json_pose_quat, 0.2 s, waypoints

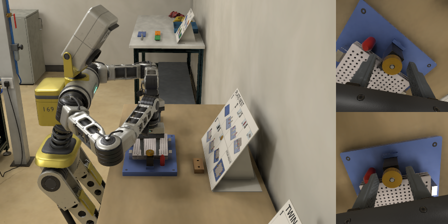R 353 -205 87, 0 0 -100, -100 -6 0, 48. L 352 40 89, -1 0 -100, 90 44 -1, 55. Base. Camera 393 -1592 869, 2 92 -40, 100 -2 1
{"right": {"position": [0.353, -0.205, 0.087], "rotation": [0.001, 0.730, -0.684, 0.000], "gripper": 0.048}, "left": {"position": [0.352, 0.040, 0.089], "rotation": [0.001, -0.528, -0.849, 0.004], "gripper": 0.055}, "base": [0.000, 0.000, 0.000]}

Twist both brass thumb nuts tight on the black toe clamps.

{"right": {"position": [0.353, -0.205, 0.094], "rotation": [0.001, 0.732, -0.681, 0.000], "gripper": 0.070}, "left": {"position": [0.352, 0.040, 0.095], "rotation": [0.002, -0.527, -0.850, 0.001], "gripper": 0.070}}
